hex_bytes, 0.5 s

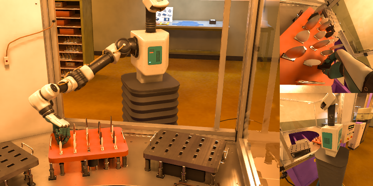R -366 757 1383, -3 96 -29, 99 0 -11, 2, tips 15 38 124, 24 54 126, 6 56 125, -10 40 62, -21 40 56. Base. Camera 879, 0 35 94, 100 0 0

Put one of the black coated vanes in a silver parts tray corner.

7BF7FB754800800800FFF8008008007FD7EE7FE80080080080180C7DB7F780C7DC800800800
